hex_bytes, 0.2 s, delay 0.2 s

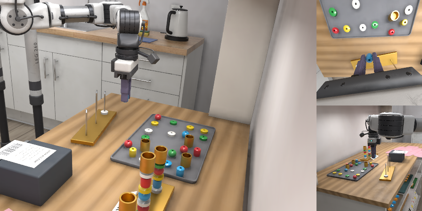R -73 313 834, 1 100 0, -14 1 -99, 20. Base. Camera 436, 3 37 93, 100 -9 0

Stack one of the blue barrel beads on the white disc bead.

69D6C377A800800800DB6800800800
